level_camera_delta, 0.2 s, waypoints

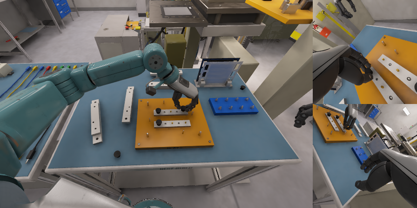R 413 306 167, -1 100 3, -45 -3 89, 35, tips 15 22 124, 24 72 126, 6 72 125. L 105 388 311, 4 100 1, -99 4 14, 15, tips 15 -31 124, 24 -61 125, 7 -61 125. Base. Head 18 50. Camera 444, 0 76 64, 100 0 0

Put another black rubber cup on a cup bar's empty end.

R500500500500501501501t500499500i500500500m500500500 L502501498503500499486t500495499i499502500m499503499 B500500500
